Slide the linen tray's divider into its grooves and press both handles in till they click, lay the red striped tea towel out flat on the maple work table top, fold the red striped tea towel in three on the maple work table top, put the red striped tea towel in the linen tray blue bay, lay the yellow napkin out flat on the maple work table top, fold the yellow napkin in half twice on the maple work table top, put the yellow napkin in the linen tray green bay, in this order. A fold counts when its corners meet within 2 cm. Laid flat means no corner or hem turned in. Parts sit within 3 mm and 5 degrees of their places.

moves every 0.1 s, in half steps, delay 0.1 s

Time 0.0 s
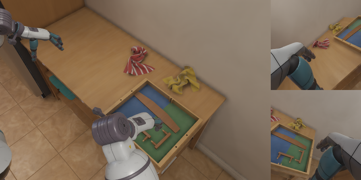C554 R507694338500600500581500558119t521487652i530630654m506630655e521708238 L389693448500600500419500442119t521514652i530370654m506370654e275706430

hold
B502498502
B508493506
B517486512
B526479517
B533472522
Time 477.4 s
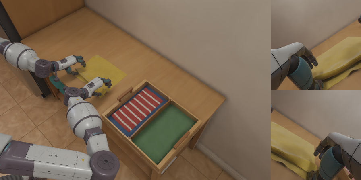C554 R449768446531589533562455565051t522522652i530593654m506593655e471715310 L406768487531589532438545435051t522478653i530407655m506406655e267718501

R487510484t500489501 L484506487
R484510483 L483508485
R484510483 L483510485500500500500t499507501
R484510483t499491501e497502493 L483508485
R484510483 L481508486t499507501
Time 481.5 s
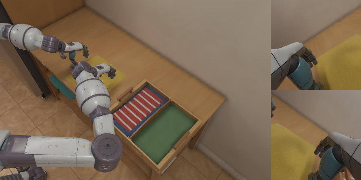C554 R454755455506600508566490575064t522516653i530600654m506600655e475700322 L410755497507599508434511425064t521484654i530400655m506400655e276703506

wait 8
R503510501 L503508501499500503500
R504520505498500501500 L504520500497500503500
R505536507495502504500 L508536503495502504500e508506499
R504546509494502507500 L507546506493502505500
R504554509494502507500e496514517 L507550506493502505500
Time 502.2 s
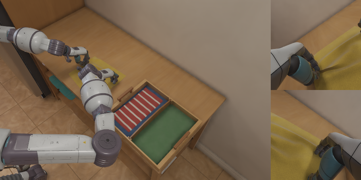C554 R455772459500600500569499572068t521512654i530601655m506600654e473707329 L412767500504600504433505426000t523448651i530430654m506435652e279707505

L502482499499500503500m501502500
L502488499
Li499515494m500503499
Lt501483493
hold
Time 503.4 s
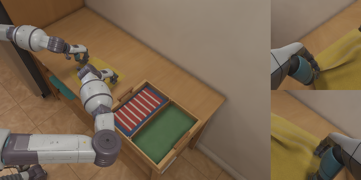C554 R455772459501600500569499572056t521519653i530594654m506596654e473707330 L412764499502600503432504426000t522448651i530431654m506435652e280706506

R503510501502500499500i500486497m500489498
R499508498500500500500t501508499i500493499m500491500
R498506494499500503500t499496502i500498501
R495504493t499493503i500502502
R495506493t499489503i500505502m500503502
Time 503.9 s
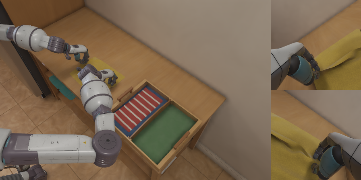C554 R455773459500600501569499572019t523542650i530580653m506583653e473707329 L412764499502600503432504426000t522448651i529431654m506435652e280706506

R493508494498500501500t499488503i500507502m500504502
Rt499489502i500507501m500505501
R496510495t499492502i500504501m500501501
R496510495
R495510493t500499501i500498501m500497501e502496499
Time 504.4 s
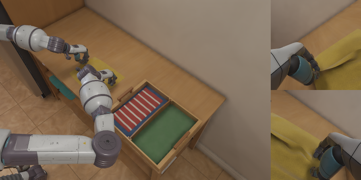C554 R454772458500600501569499572032t522533653i530586654m506586654e473707328 L412764499502600503432504426000t522448651i529431654m506435652e280706506

R494510491t500503500i500498500m500499500 Le499492503
R495512493499500498500t501513497i500491498m500496499
R499512496504500494500t502523493i500484495m500493497
R503510501506500493500t503528491i500482495m500491497
R504508505i500487496m500493498
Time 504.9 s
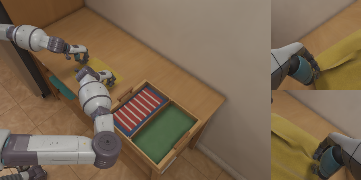C554 R453773457503600503569496572009t523548649i530574652m506580653e473707328 L412764499502600503432504426000t522448651i529431654m506435652e280705506

R504504505503500497500t501512496i500491498m500495499
R503504503t501512495i500490497m500496499
R503504503t501513495i500489497m500496499
R506506504t501514495i499488496m500495499 L500500500
R506506504t501515495
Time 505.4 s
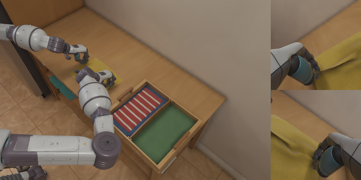C554 R454773458505600505569494572000t524553648i530572652m506575652e473708328 L412764499502600503432504426000t522448651i529431654m506435652e280705506

R506506504502500499500i499487495m500495499
R503506503t501516494i500486495m500494499
Ri500485495
Rt502516493i500484495
Rt502517493m501494498
Ri500484494
Rt501518493i500483494m501493498
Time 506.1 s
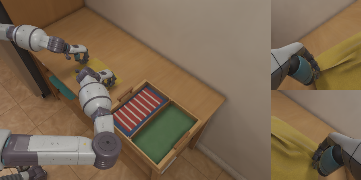C554 R455773459505600506569492572000t523554650i530573653m506573653e473708328 L412764499502600503432504426000t522448651i529431654m506435652e280705506

hold
Rt501519492
Ri499482493m500493497
hold
R500504500498500501500
R500500500t501520492m501492497 L501500502498502501500
R501490502496500501500 L503496503
R501482504t501520491 L503492503
R502474506499500503500t501520491i499481493m500493497 L503492501
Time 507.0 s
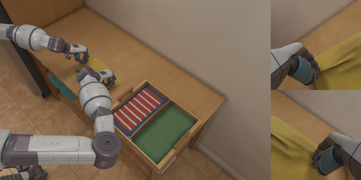C554 R455772459504600505569494572000t524554650i531573654m506571653e473707328 L412764500502600502432503427000t522448651i529431654m506435652e280704506

R503470503499500503500 L501494502499502503500
R503468501497500503500t501521491e504478505 L501492502
R501468502m500495498 L503488503
R501468504496500501500 L503484501
R503466503496500501500i498480492m500495498 L503480501498500501500
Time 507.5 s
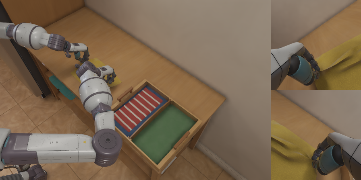C554 R455765459502600503570496572000t524554651i531572654m506568652e474703329 L413761500501600502431502428000t522448651i529431654m506435652e280703507

R505462502497500503500t501521490 L503474501
R504462500 L503470503
R503464501499500503500m501495498e506476504 L503470501498500501500
R501468502496500501500 L501472502
R501474502 L501478502
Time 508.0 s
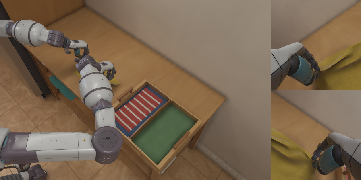C554 R456756460500600501570499572000t524554651i531572654m506567652e475699330 L414755500501600500431501428000t522448651i529431654m506435652e281701507

R501480502t501522490 L501484502
hold
L500498500501500502500
hold
hold
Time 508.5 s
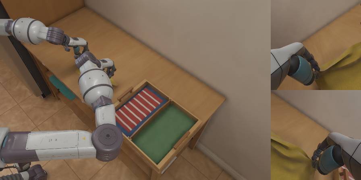C554 R456752460500600500570500572000t524554651i531572655m506567652e475697331 L414751501500600500431500428000t522448651i529431654m506435652e282699507

hold
hold
hold
hold
hold
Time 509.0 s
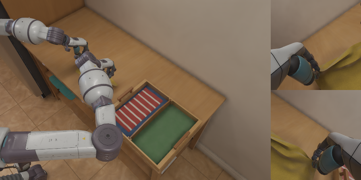C554 R456752460500600500570500572000t524554651i531572655m506567652e475697331 L414751501500600500431500428000t522448651i529431654m506435652e282699508

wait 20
R500492500 L500492500e501488502
R501482502 L500482500
R503466501 L498466501
R502458499 L496458501
R504448500 L500448504
R506450504 L505446507
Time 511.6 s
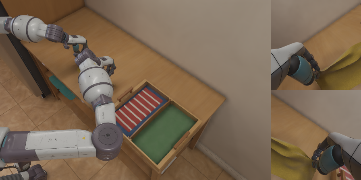C554 R456746460500600500569500572000t524554651i531572655m506567652e476694331 L413746501500600500431500428000t522448651i529431654m506435652e282696508

R513456512e503474507 L512452514
R522462522 L520460522
R529468529 L528470532e522480502
R533476534 L533478539
R538482536 L535488540
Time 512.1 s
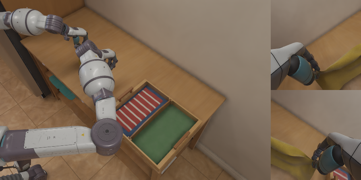C554 R461735465500600499569500572000t524554651i531572655m506567652e476688335 L417734506500600500431500428000t522448651i529431654m506435652e286691509

R536490537 L538492536
R537496539 L539496538
R537498539 L540498540e532494498
R538500541 L538502541
R538498541e494492528 L538500541
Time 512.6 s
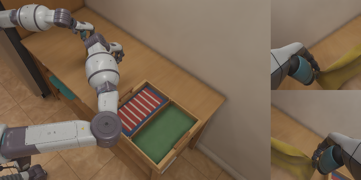C554 R471733474500600499569501572000t524554651i531572655m506567652e474688343 L427733516499600500431500428000t522448651i529431654m506435652e295690508

R540498540 L538502541
R540498540 L537500543
R540500540 L539500543
R538500541502500499500 L539500543
R537500539 L540500540e536494494
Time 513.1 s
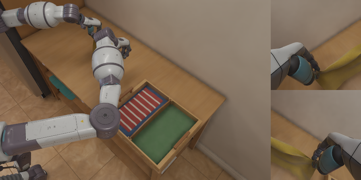C554 R481733484500600499569501572000t524554651i531572655m506567652e472687351 L437733527499600500431499428000t522448651i529431654m506435652e304690507

R534500536e492494529 L534500536
R528500526 L526498526
R518496519 L517498517
hold
R503500503 L501500504
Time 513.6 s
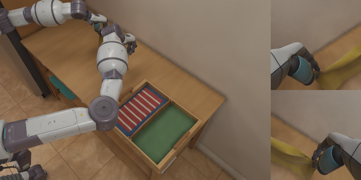C554 R487733492500600499569501572000t524554651i531572655m506567652e471686357 L444733534500600500431500428000t522448651i529431654m506435652e311689506

hold
hold
hold
hold
hold
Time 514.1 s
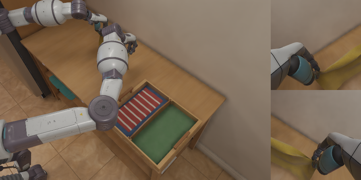C554 R488733492500600500569500572000t524554651i531572655m506567652e471686357 L444733534500600500431500428000t522448651i529431654m506435652e311689506

hold
hold
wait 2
R503500503504500499500 L503500503503500497500
R505500507507500495500 L505500507506500493500
R512502513513500488500 L509500512511500489500
